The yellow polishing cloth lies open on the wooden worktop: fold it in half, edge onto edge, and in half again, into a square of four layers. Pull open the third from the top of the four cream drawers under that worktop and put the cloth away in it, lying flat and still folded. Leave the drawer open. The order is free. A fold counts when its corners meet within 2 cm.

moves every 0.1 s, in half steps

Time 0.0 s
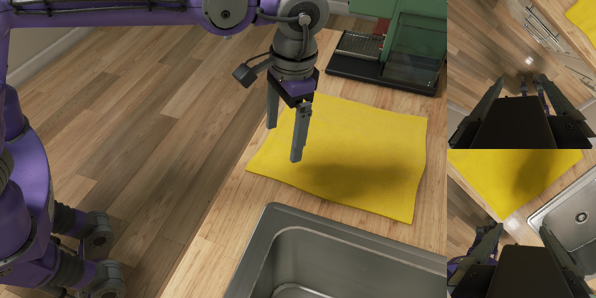C544 R524623382500600500536500407080e420557379 L497626488500600500536500407080e395561467

hold
R500498500 L500504500
Re500510500 L500510500e500510500
Re501522498 L498518499e500524500
R500498500e503534499 L498526499e500534500
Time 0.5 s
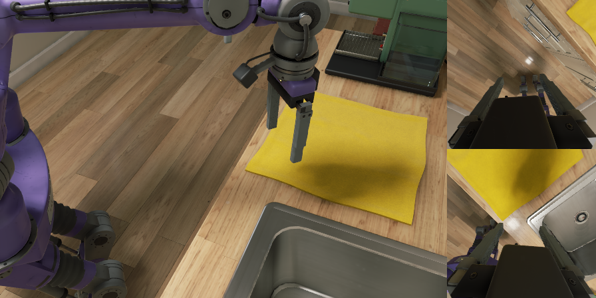C544 R524623382500600500536500407080e420559379 L497629488500600500536500407080e395563467

Re503538499 L498528499e502540501
Re504542499 L500532500e502544501
Re505546497 L502536501e502546501
Re507546498 L502536501e502544501
R500500500e507544498 L500534500e502542501
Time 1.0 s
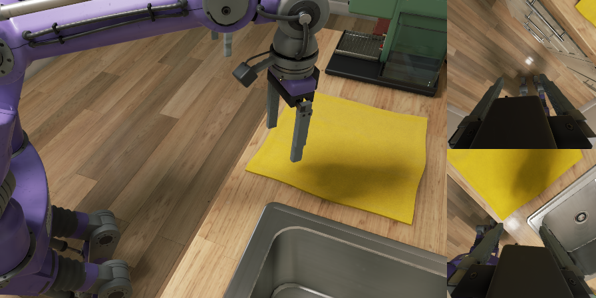C544 R524623382500600500536500407080e422571379 L497639488500600500536500407080e395574467

Re509540499 L500532500e500536500
R500502500e507532498 L502528501e502530501
Re506524500 L502522501e502524501
L500514500e500516500
L500506500
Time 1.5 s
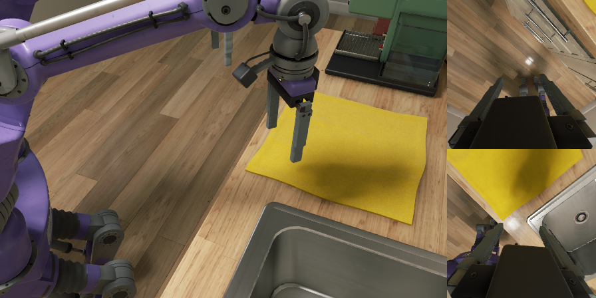C544 R524623382500600500536500407080e424579378 L497644488500600500536500407080e395582467

hold
hold
hold
hold
L502520501495496496500
L508542501491492490493
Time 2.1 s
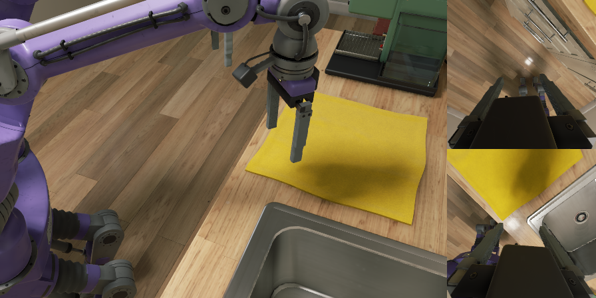C544 R524623382500600500536500407080e424579378 L497646488501600499537498407080e395582467

L512564502486486487500
L515582499480482483488
L516592501477480480500
L516594501478480478495
L518596502478480478500
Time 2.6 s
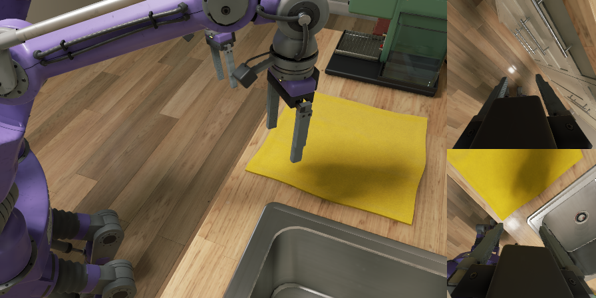C544 R524623382500600500536500407080e424579378 L501668488520597483549475417062e393581469

L518596502478480478494
L518594502477480480500
L518594504477480480495
L518594504477480480500
L518594504478478478494
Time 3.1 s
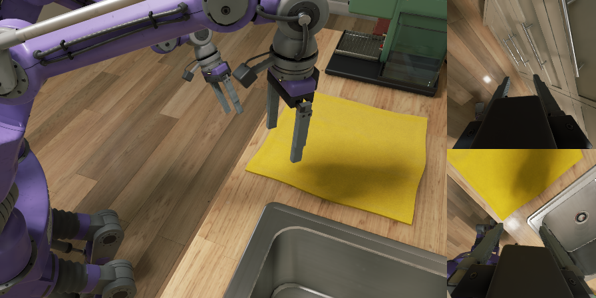C544 R524623382500600500536500407080e424579378 L506695489543585469556448435051e400587475

L518594504478478478500
L518592504477480480495
L518592504477480480500
L517592506477480480495
L525594502479482480500
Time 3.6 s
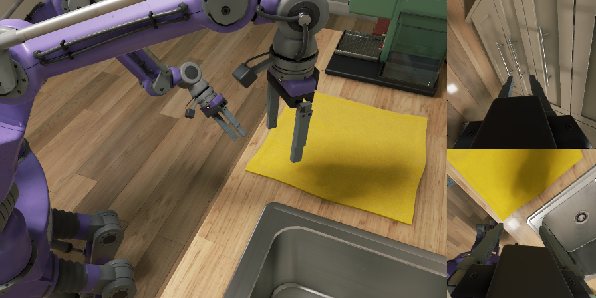C544 R524623382500600500536500407080e424579378 L511720490566566464553425461035e414605485

L533594496481482481500
L546590488484486486500
L558584479489490490500
L564576473492492493500
L562564473495494496500
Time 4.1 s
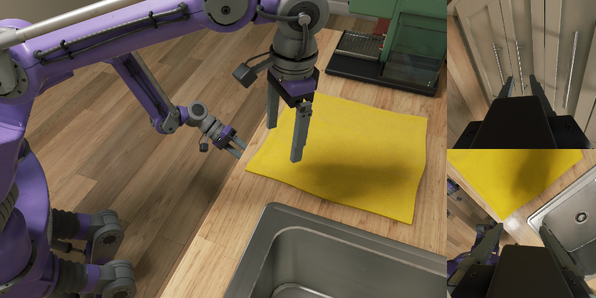C544 R524623382500600500536500407080e424579378 L525744486578552465547414478035e427634487

L549548479
L532532486499498497500
L515514492
hold
L500500500
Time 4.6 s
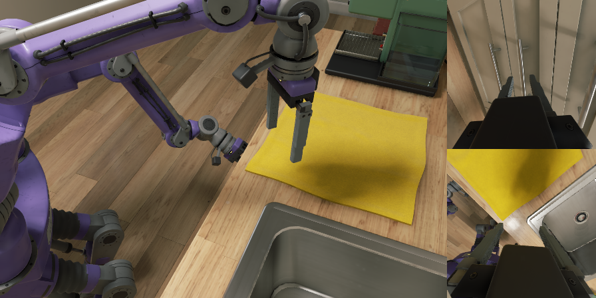C544 R524623382500600500536500407080e424579378 L533752483579550465546413480035e430644485

hold
L503502499
L515508494
L527516490
L535522484
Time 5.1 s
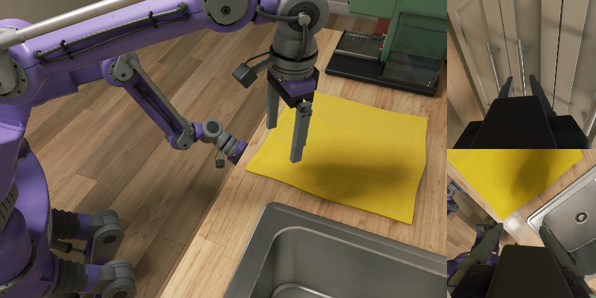C544 R524623382500600500536500407080e424579378 L537754481579550465546413480035e431646484

L538522481
L535520484
L527516488
L515510492
hold
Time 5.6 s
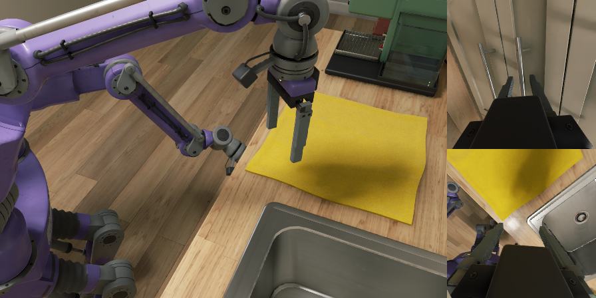C544 R524623382500600500536500407080e424579378 L544758478579550465546413480035e432654481

hold
L499500502500500500465
hold
L500500500
hold
hold
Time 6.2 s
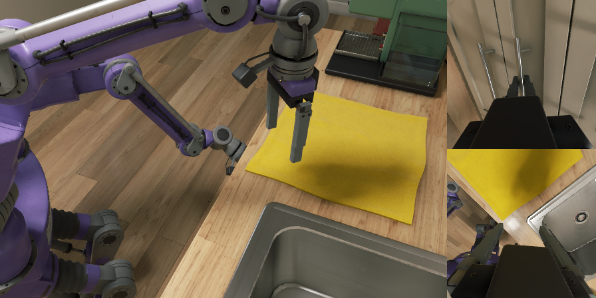C544 R524623382500600500536500407080e424579378 L544758478580550465546413480012e432654481

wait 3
L480504508503500505500
L460504518503500510500
L433506530506500513500
L413506538507500517500
L406506540508502520500
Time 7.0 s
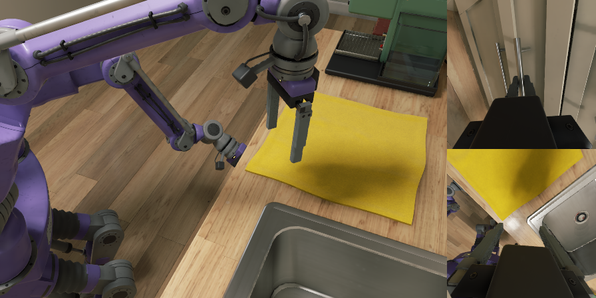C544 R524623382500600500536500407080e424579378 L532758483575557467552418477012e430646484

L406506540509500522500
L406506542509500522500
L404506541509500522500
L403506543509500522500
L404506541509500522500
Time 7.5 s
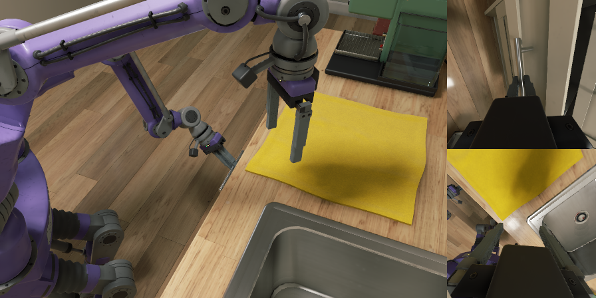C544 R524623382500600500536500407080e424579378 L506759494563572473566431471012e425633491

L404506541509500522500
L403506543509500522500
L403506543509500522500
L403506543509500522500
L403506543509500522500
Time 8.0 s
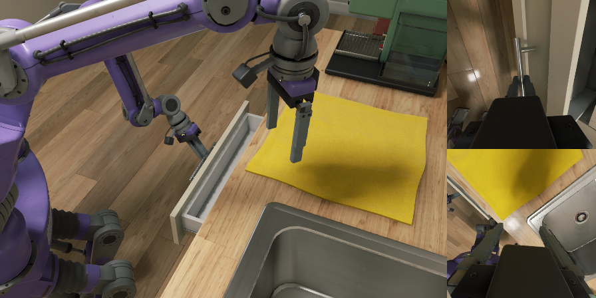C544 R524623382500600500536500407080e424579378 L481759506549585479578447466012e419624496

L403506543509500522500
L406504542509500522500
L413504538508500520500
L433504530505500516500
L455504521504500512500
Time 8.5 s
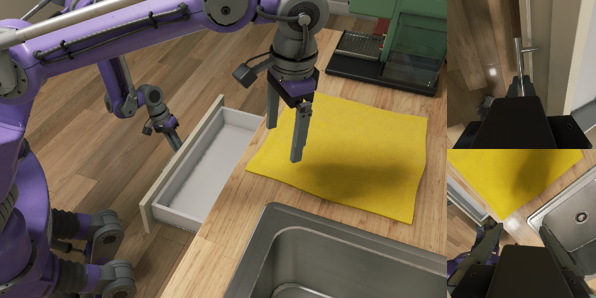C544 R524623382500600500536500407080e424579378 L458760516534593485585463463012e413619501

L478502509
hold
hold
L500502500501500503524
hold
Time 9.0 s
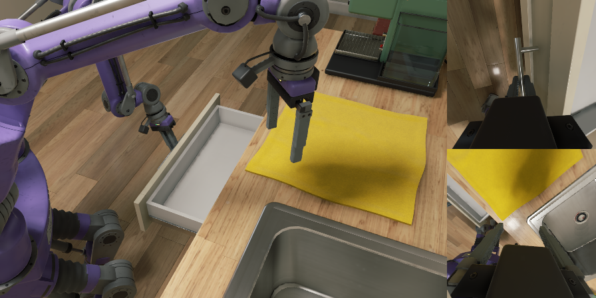C544 R524623382500600500536500407080e424579378 L455760517532594486586466462012e412618502

hold
L500502500500500500500
hold
hold
L500496500
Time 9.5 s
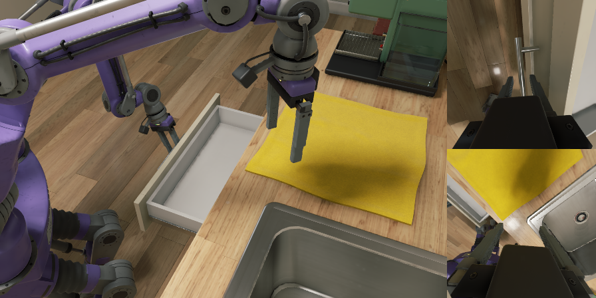C544 R524623382500600500536500407080e424579378 L455760517531594486586466462036e413618502

L495480503
L490460505
L485436506
L485418508501500503503
L490406505
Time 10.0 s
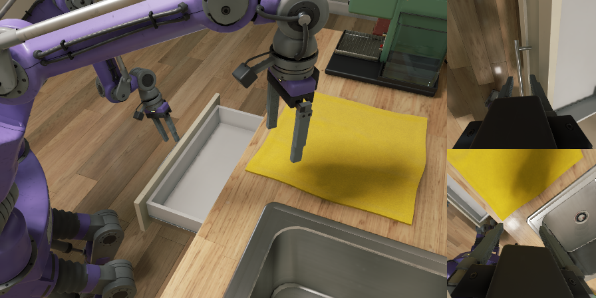C544 R524623382500600500536500407080e424579378 L452744519530594487586467462036e406606498

L497398501503500505504
L506396496503500505500
L516398491503500505500
L532404486504500508500
L547410480504500508500
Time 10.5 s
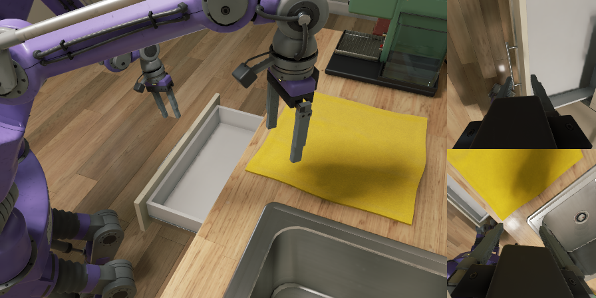C544 R524623382500600500536500407080e424579378 L456716516524597489588474461040e392585483

L556420477504500508500
L556430477504500506500
L544448481503500503500
L530466487501500503500
L515484492
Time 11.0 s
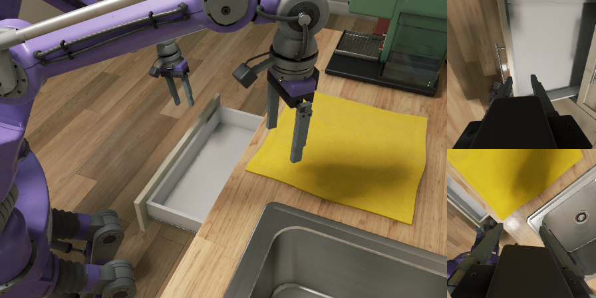C544 R524623382500600500536500407080e424579378 L468702511519598491589479460040e388580475

L505496497
hold
hold
R500502500
Re497492501 L502494501e500494500
Re496484501 L502486501e502486501
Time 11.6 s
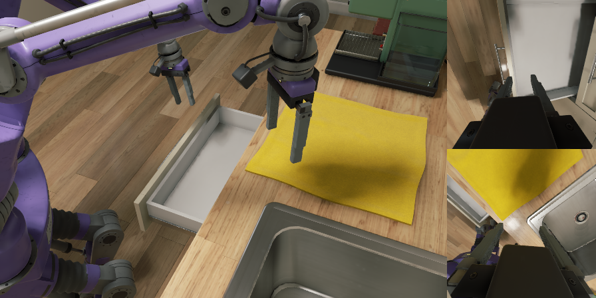C544 R524623382500600500536500407080e423579378 L468700511519598491589479460040e388579474

Re494476500 L500482500e502480501
R500502500e491470501 L500478500e502476501
Re491466501 L502472501e502470501
Re491460501 L502466501e502466501
R500502500e491456501 L500462500e502460501
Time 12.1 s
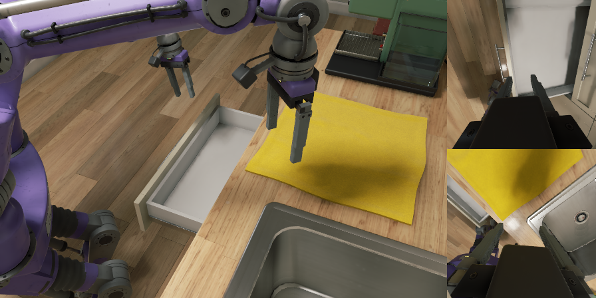C544 R524624382500600500536500407080e421570379 L468692511519598491589479460040e388572475

Re493452502 L500460500e504456501
Re495450503 L502460501e506454502
Re497450503 L502460501e508454503
Re499450502 L502458501e508452503
Re501450503 L500460500e509452505
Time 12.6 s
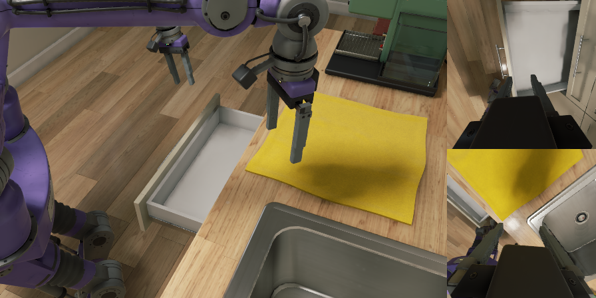C544 R524624382500600500536500407080e420556379 L469681511519598491589479460040e390559475

Re503452503 L500462500e509454505
Re504458501 L500468500e511460506
R500500500e506464502 L500474500e509464505
R498498499e506470502 L498478499e509470505
Re504478501 L498482499e506478502
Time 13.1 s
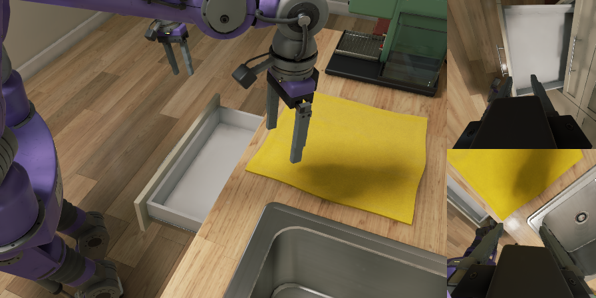C544 R524624382500600500536500407080e421545380 L469673511519598491589479460040e392549477

R500498500 L496490499e504486501
L496498499
hold
hold
L500496500
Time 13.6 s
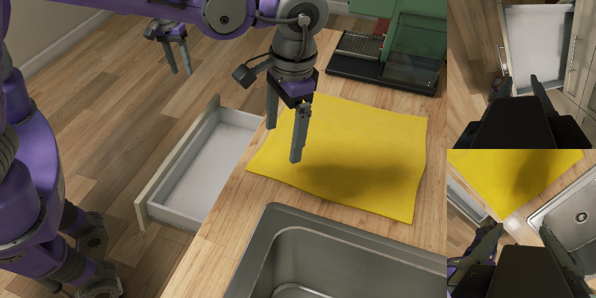C544 R524624382500600500536500407080e421543380 L468672511519598491589479460040e393547477

hold
hold
R499502504500496500500 L511492493502500501500
R493504508500490500493 L524484485504500501500
R487506513500484500500 L543472472506498502500
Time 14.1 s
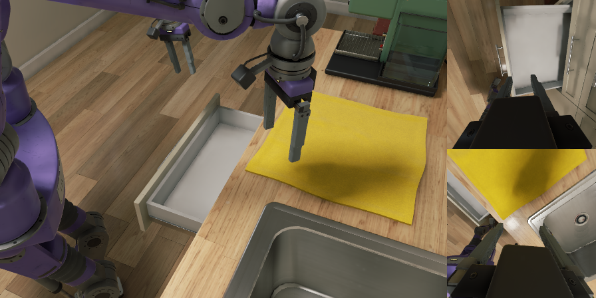C544 R523624383500600500541500409080e421543380 L471670509518598493590480460040e393547476

R483510518500478500488 L557464462507498504500
R482512521500476500500 L566458455507500504500
R482512523500474500494 L571454452508500503500
R480512523500472500500 L572454450509500503500
R480512523500472500495 L572454450509500503500
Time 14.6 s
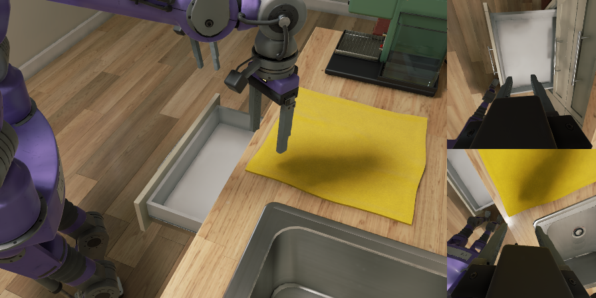C544 R518628389500600500562500421057e417542381 L490658496514599501591488459040e396547471

R480512523500472500500 L572454450508500503500
R480512523500474500495 L573454453508498503500
R480514523500474500500 L571456452509498503500
R480514523500472500494 L571456452509500503500
R480512523500472500500 L572454450508500503500
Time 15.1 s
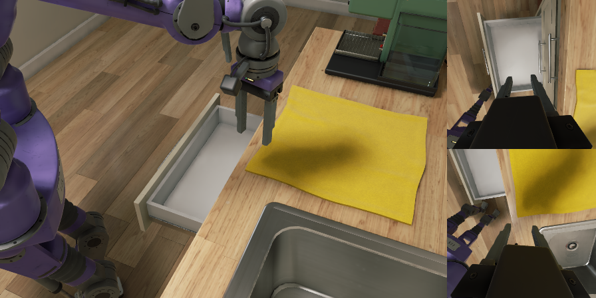C544 R512631395500600500580500440046e413541381 L510646483510599509591494460040e404551467

R480512523502474501496 L574454451508500503500
R482516521502474501500 L573462453508500503500
R488522517500476500500 L573472453507500504500
R499530510500482500500 L574492455506500502500
R509540503500488500500 L574514462504500501500
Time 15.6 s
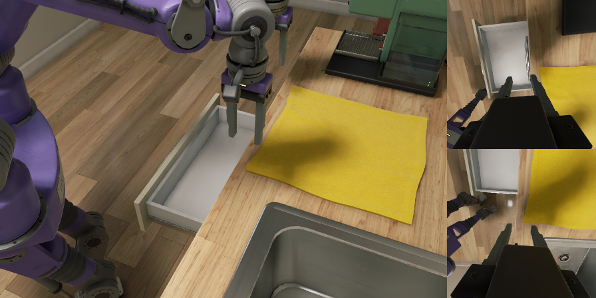C544 R509638400500600500591500458042e412541382 L530639470507599516591500460040e420563461

R518546496 L568534468
R524546491500498500497 L560544472
R520538492500500500497 L547538480501500498500
R513528494 L532528486
R506514496500500500500 L515514492
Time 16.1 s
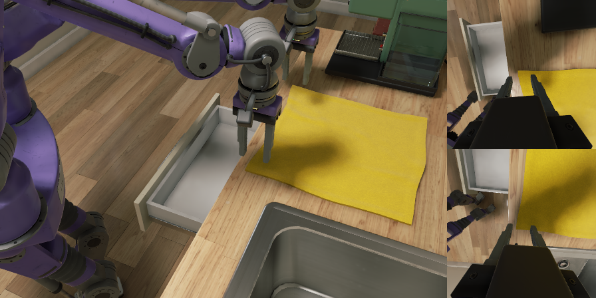C544 R514648398500600500591500459039e421543383 L543648464506598516592501460040e434581458

L505504497
hold
L500500500
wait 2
R501512503 L500512500
R503524505 L502524501
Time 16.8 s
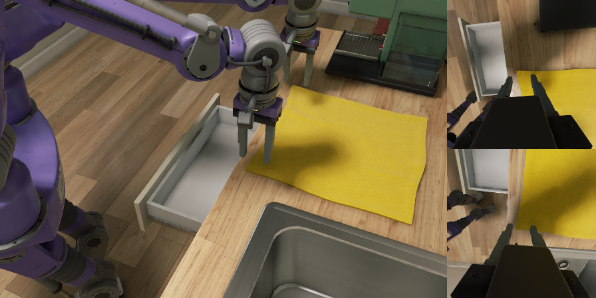C544 R514649398500600500591500460039e422544383 L543649464507598516591500460040e435582458

R503528505 L504528501
R501528503 L502526501
R500526500 L500524500
R500520500 L500520500
R500516500 L500518500
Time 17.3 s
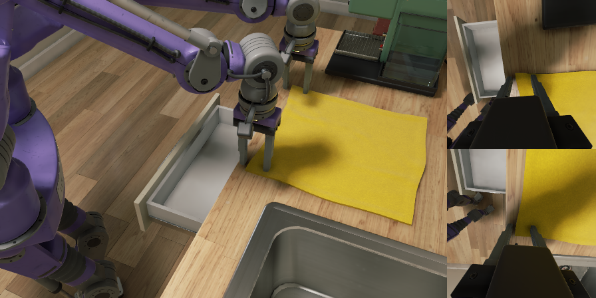C544 R514655399501600500591499460039e425545384 L543654464508598516591499460040e435583458

hold
R500514500
hold
R500514500501500504490 L500516500501500504490
R503510499 L503512499
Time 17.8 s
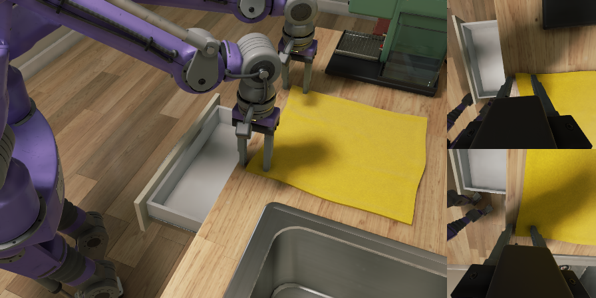C544 R514655399502600499592498460040e425545384 L543654464509598515592498460040e435582458

R505508497503502505480 L505510497503500505480
R507508498 L507510498
R506508500501500504490 L506510500501502504490
R506508500 L508510501
R506508500501500503495 L508510501501500503494
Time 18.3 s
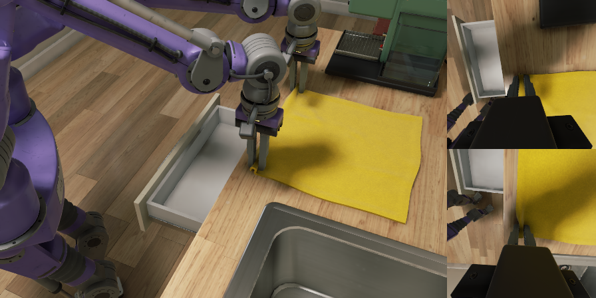C544 R515655398501600500591499459011e426545384 L544654464508598515591499459011e436584458

R509508499501500503495 L508510501501500503494
R509508499 L508510501
R510508497500500500500 L509510499
R510506497 L509508499
R503494499500500500490 L502494501500500500490
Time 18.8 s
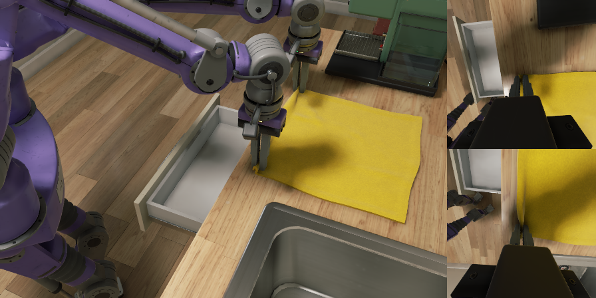C544 R516655398500600500591500459005e427546384 L545654463507598516591500459006e438587457

R492476504 L492476506
R473452512 L475454513
R456436519 L458438517
R444432523 L445432524
R439436526 L440434528
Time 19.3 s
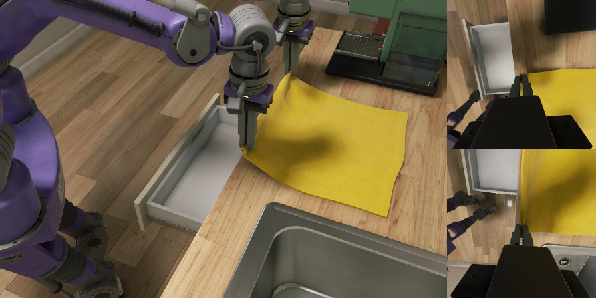C544 R508641401500600500591500459004e414541382 L537641467507598516591500459005e429573459

R439438526 L438438527
R443442525 L443442525
R456456519 L456454519
R470470513 L470470513
R485486506 L485488508
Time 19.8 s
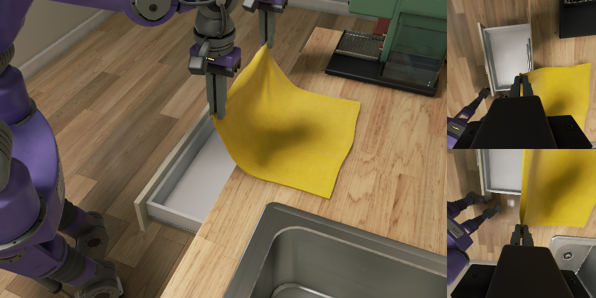C544 R495628407500600500591500459004e398538379 L524628473507598516591500459005e416559462

hold
R500500500
hold
L500500500
hold
hold
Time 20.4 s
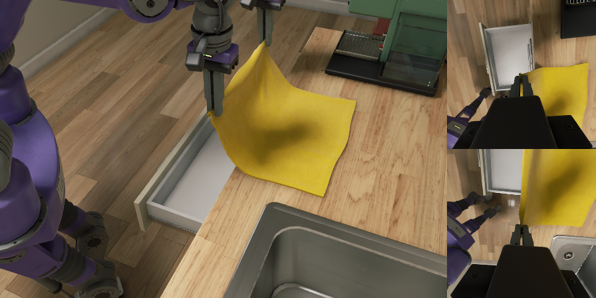C544 R494627407500600500591500459004e398538379 L523627473507598516591500459005e415558462

R515504492 L515502494497500495500
R532506486 L530504487496500488500
R554508478 L550508477492500480500
R569508471 L565510471489500475500
R577510467 L574514468486500472500
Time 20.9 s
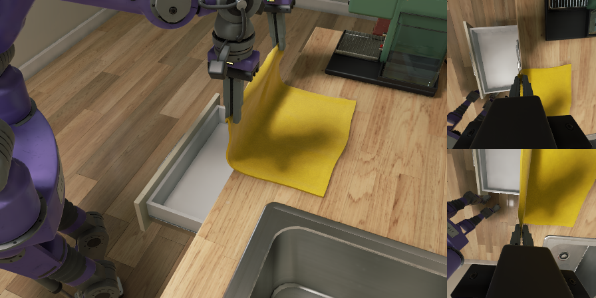C544 R505628403500600500591500459004e407540381 L533628469520597510590486460005e417560462

R580510464 L577516467487500470500
R582512464 L577522467488500473500
R580512464 L574526468489500475500
R575518466 L570532469492500480500
R569526471 L565538471493500483500
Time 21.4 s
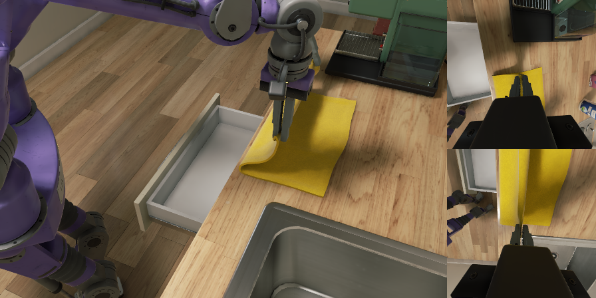C544 R527632393500600500591500459004e426546382 L554635460541591501585462463004e424567460

R557538475 L555540476494500485500
R545546479 L545542479495500490500
R532552486 L537542483
R525552489 L530538487499500497500
R518546491 L522532491499500497500
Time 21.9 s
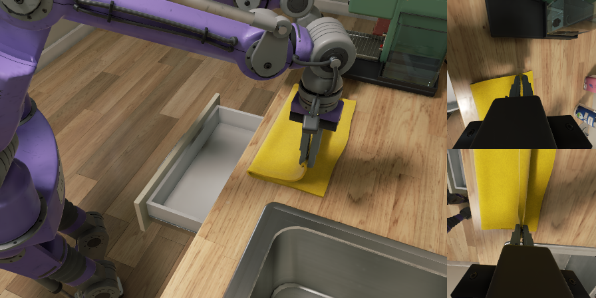C544 R539645388500600500591500459004e439553382 L566646455548588498581454464004e433578459

R513534494 L517524493
R506518496 L508512496501500498500
R501506498
L500500500
hold
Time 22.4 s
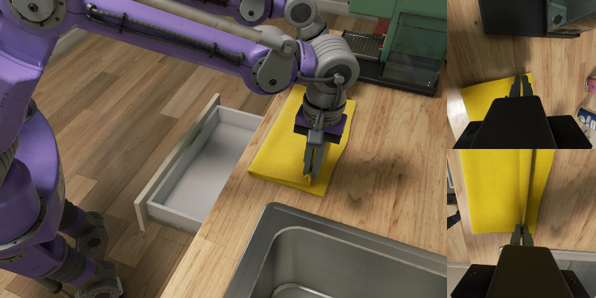C544 R540649387500600500591500459004e442554382 L568649454549587498581453464004e434581458

R500500500500500500512 L500500500500500500512
R502498501 L500498500
R503496499500500500526 L503496499500500500519
R503496499 L503496499
R503492499500500500508 L503494499500500500507
